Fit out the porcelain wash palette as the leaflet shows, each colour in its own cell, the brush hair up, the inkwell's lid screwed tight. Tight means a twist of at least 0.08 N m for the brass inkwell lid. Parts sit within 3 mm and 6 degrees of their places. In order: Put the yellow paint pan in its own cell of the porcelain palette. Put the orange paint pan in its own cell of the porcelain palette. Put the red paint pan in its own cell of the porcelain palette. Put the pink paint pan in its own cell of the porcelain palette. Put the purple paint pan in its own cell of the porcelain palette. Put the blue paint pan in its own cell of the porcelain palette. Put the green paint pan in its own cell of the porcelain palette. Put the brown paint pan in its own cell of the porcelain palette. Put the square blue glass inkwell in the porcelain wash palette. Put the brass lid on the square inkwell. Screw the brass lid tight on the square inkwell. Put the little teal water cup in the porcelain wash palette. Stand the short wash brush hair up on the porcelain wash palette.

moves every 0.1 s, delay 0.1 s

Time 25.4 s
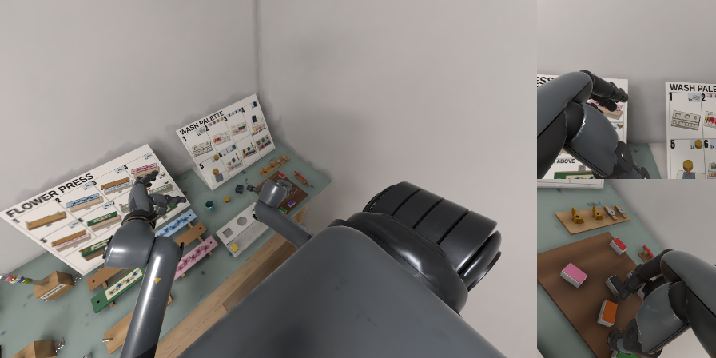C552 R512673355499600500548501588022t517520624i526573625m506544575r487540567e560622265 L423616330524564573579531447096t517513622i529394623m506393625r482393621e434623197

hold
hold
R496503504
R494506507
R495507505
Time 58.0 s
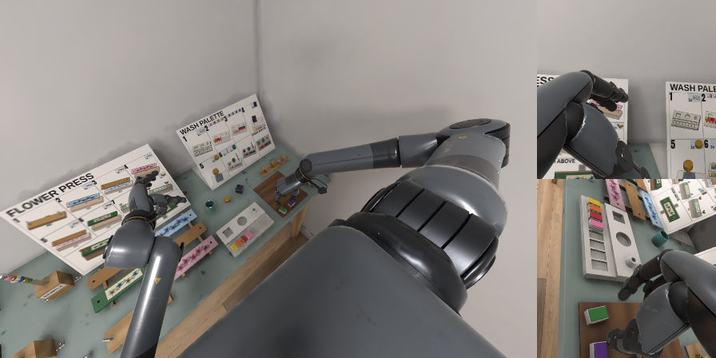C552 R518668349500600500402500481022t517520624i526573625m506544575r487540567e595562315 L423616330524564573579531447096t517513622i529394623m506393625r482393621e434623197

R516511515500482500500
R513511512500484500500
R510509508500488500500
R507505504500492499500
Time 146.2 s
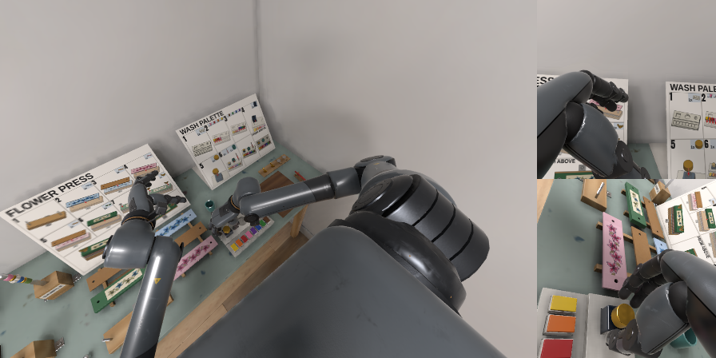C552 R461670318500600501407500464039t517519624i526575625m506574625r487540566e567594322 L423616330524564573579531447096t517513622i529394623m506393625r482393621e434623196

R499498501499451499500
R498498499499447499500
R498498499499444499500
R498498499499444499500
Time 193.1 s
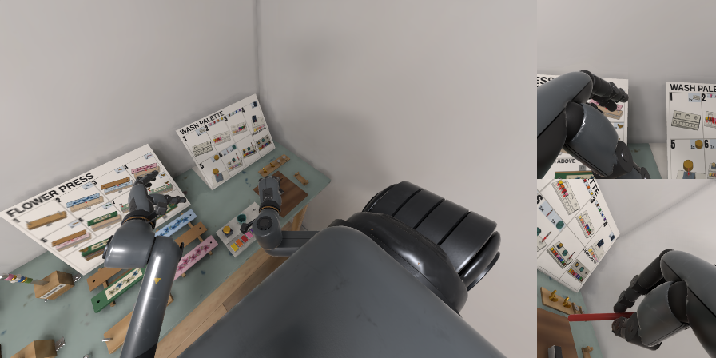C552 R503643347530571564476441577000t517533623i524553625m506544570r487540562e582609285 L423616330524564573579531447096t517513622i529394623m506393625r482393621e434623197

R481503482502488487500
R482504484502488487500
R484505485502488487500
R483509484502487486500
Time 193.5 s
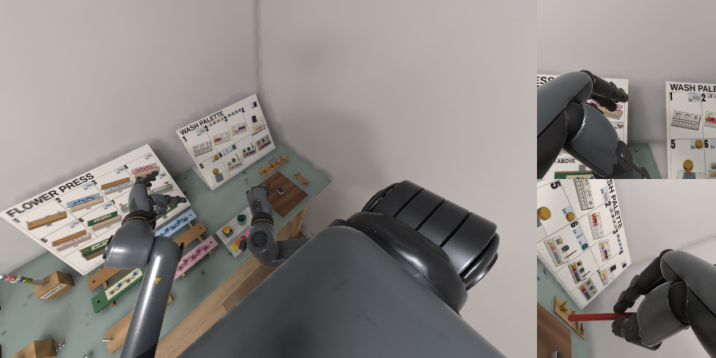C552 R495644340532562572451446568000t517533623i524553625m506544570r487540562e579610288 L423616330524564573579531447096t517513622i529394623m506393625r482393621e434623197

R483514483502488486500
R485516485502488487500
R488516489502489489500
R493515493501492492500e497500507
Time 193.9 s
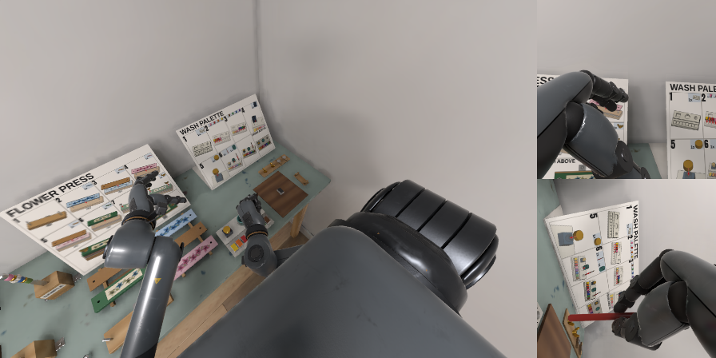C552 R487649333530553579429456556000t517533623i524553625m506544570r487540562e577611290 L423616330524564573579531447096t517513622i529394623m506393625r482393621e434623197

R496513495500495495500t502504499m500500499r500501499e497500506
R497513498500498497500
R498513498
R499508499
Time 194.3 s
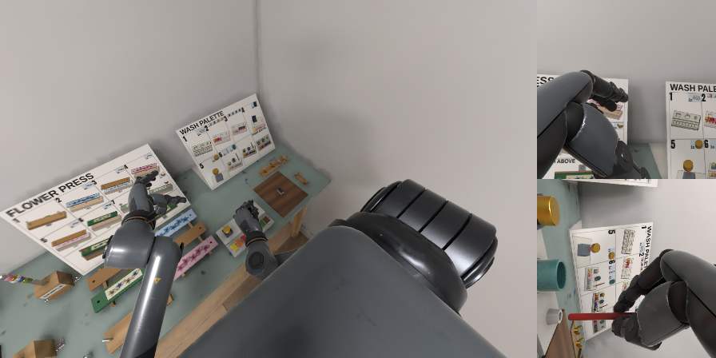C552 R485655331528549583421463549000t517534623i524553625m506544569r487541561e575612291 L423616330524564573579531447096t517513622i529394623m506393625r482393621e434623197

hold
hold
R500499508499500500500
R499498515498500498500
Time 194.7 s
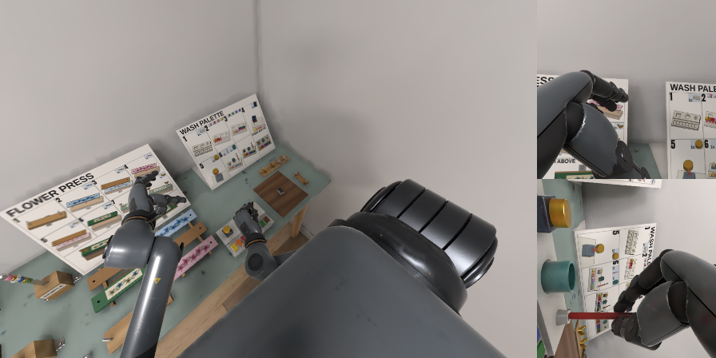C552 R485657331528549582421463549000t517534623i524553625m506544569r487541561e574612291 L423616330524564573579531447096t517513622i529394623m506393625r482393621e434623197

R499498518497500498500
R500499518497500498500
R500500516498500498500
R500501512
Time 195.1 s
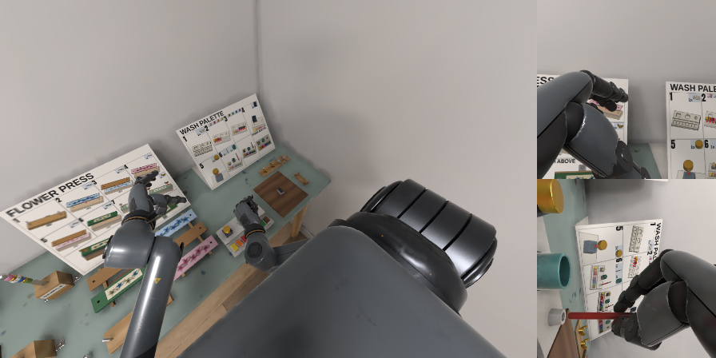C552 R484656338529552581420467550000t517534623i524553625m506544569r487541561e575611294 L423616330524564573579531447096t517513622i529394623m506393625r482393621e434623197

R500503506
R500505502
R499506500
R500505500
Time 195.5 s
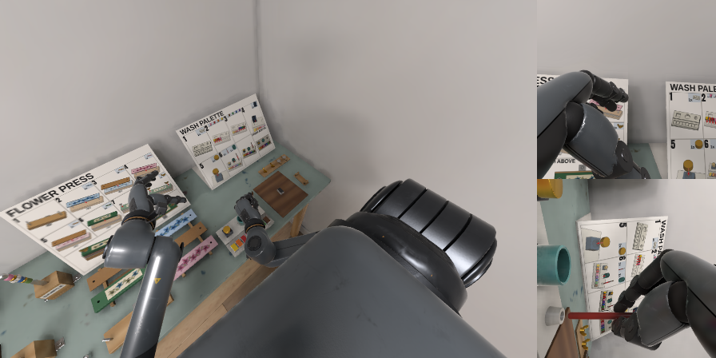C552 R484658341530552580420468550000t517534623i524553625m506544569r487541561e574611295 L423616330524564573579531447096t517513622i529394623m506393625r482393621e434623197

R500505500
R500505500
R500506500
R500507499
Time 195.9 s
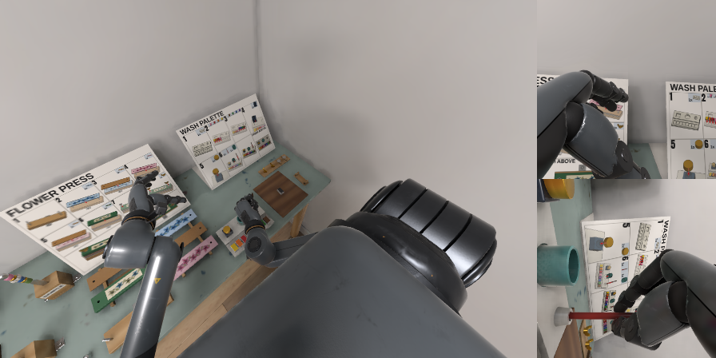C552 R484660341530552580420468550000t517534623i524553625m506544569r487541561e573611295 L423616330524564573579531447096t517513622i529394623m506393625r482393621e434623197

R500507499500500499500
R500508500
R500508500
R500507500
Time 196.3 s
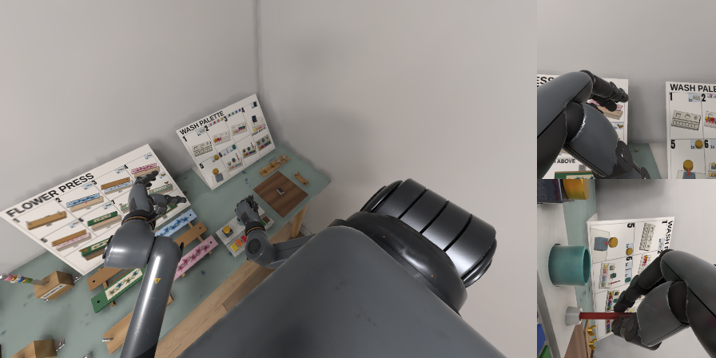C552 R484663341530551580420468550000t517534623i524553625m506544569r487541561e572612294 L423616330524564573579531447096t517513622i529394623m506393625r482393621e434623197

R500505500
hold
hold
hold
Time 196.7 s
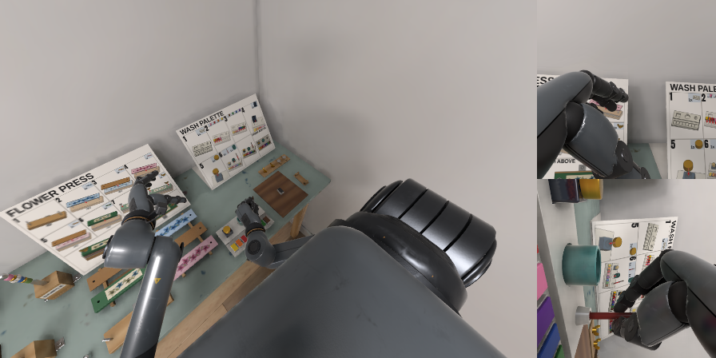C552 R484665341530552580420468550000t517534623i524553625m506544569r487541561e572613294 L423616330524564573579531447096t517513622i529394623m506393625r482393621e434623197

Rt500502499i500498499
Rt500499500i500499500
Ri500501500
Rt500498500i500502500
Rt500498500i500503500
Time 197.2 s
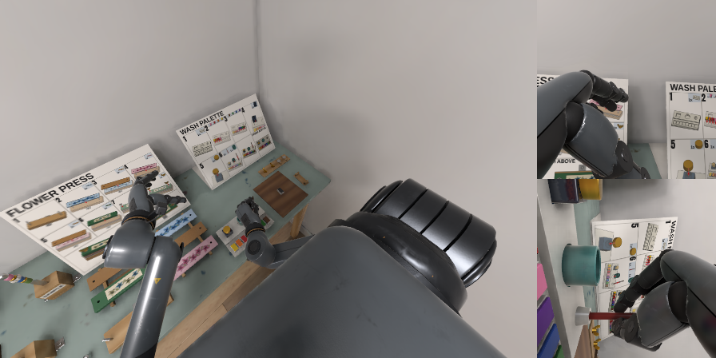C552 R484665341530552580420468550000t517532623i524554625m506544569r487541561e572612294 L423616330524564573579531447096t517513622i529394623m506393625r482393621e434623197

R499499498t500497500i500503500
R496499490t500492500i501511500m500500502r500499502
R492498482t500487500i501516500m500500504r500499504
R491495479t500490500m500500505r500499505
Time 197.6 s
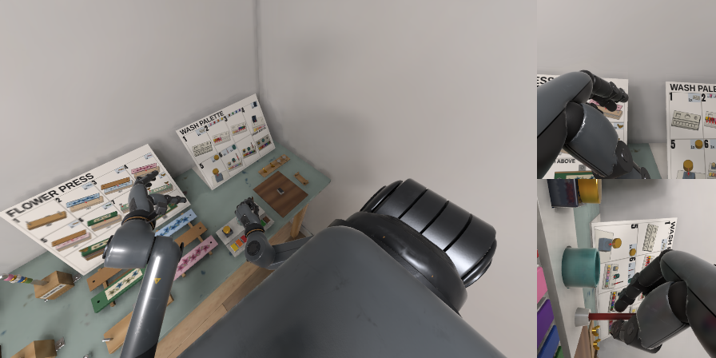C552 R484665339530552580420468550005t517529623i524558625m506544569r487541561e571613293 L423616330524564573579531447096t517513622i529394623m506393625r482393621e434623197

R491489479t500495500m500500504e494505495
R493477484t500500501r500500502e499501498
R498466490t500501500r500500501e506497499
R515465495m500500501e520489500
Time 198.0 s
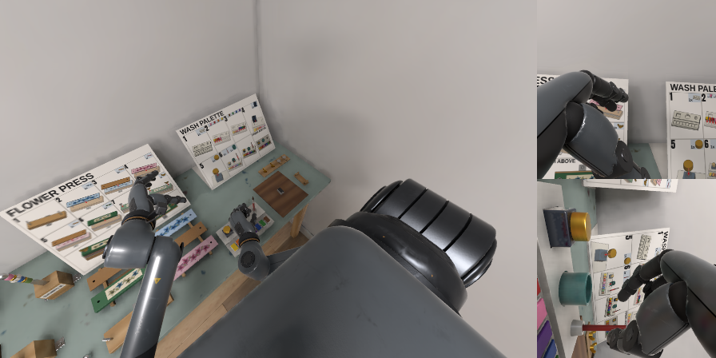C552 R480660331530552580420468550021t517520624i526572625m506544574r487540566e570615291 L423616330524564573579531447096t517513622i529394623m506393625r482393621e434623197

R531472498e532481502
R545484499e540472502
R553495501e542465503
R554500502
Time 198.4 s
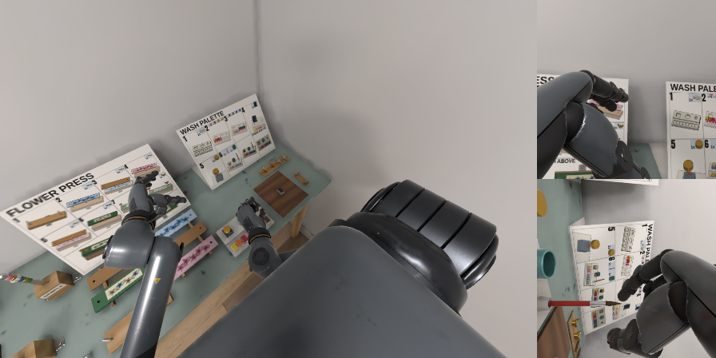C552 R491648330530552580420469550020t517521623i526572625m506544575r487540566e582607291 L423616330524564573579531447096t517513622i529394623m506393625r482393621e435623197

R551501503
R541501502
R529500501
R515500500
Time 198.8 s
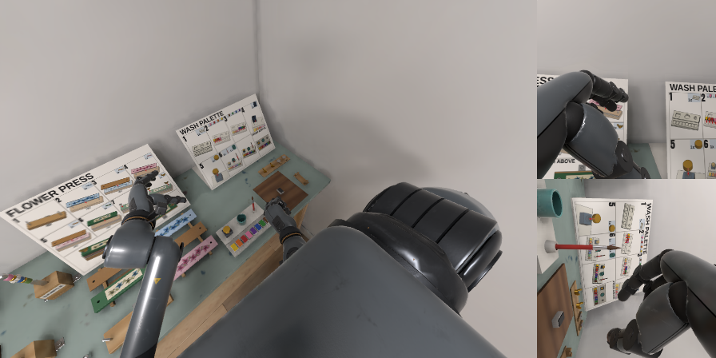C552 R512648330529552580420468550021t517521623i526572625m506544575r487540566e597590293 L423616330524564573579531447096t517513622i529394623m506393625r482393621e434623197

R505500500
hold
hold
hold
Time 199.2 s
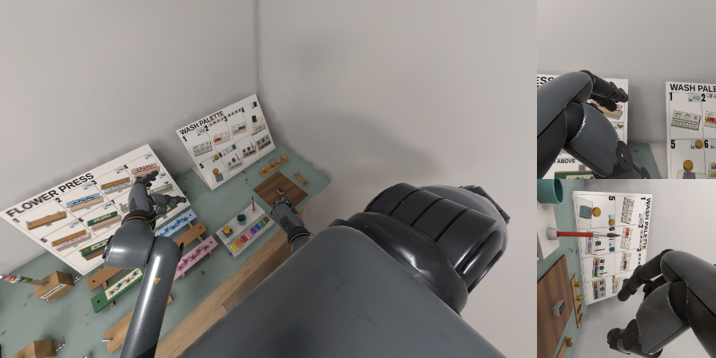C552 R517648330530552580420468550021t517521623i526572625m506544575r487540566e599587293 L423616330524564573579531447096t517513622i529394623m506393625r482393621e434623197

hold
hold
hold
hold
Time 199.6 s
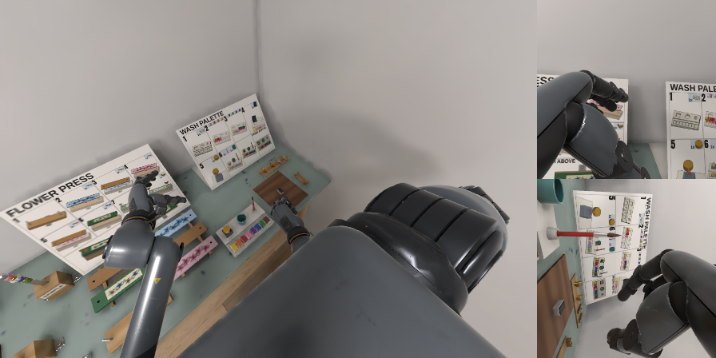C552 R516648330530552580420468550021t517521623i526572625m506544575r487540566e599587293 L423616330524564573579531447096t517513622i529394623m506393625r482393621e434623197

hold
hold
hold
hold
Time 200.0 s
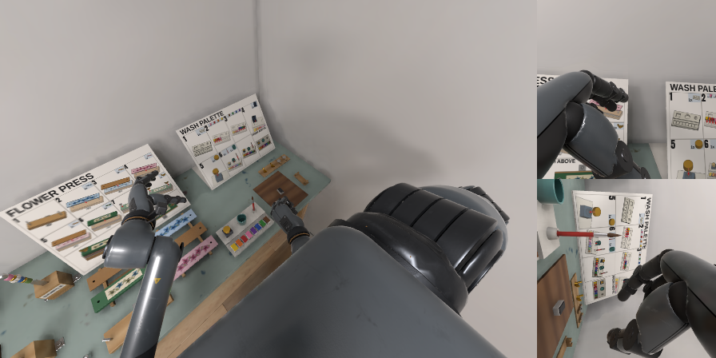C552 R516648330530552580420468550021t517521623i526572625m506544575r487540566e599587293 L423616330524564573579531447096t517513622i529394623m506393625r482393621e434623197

done
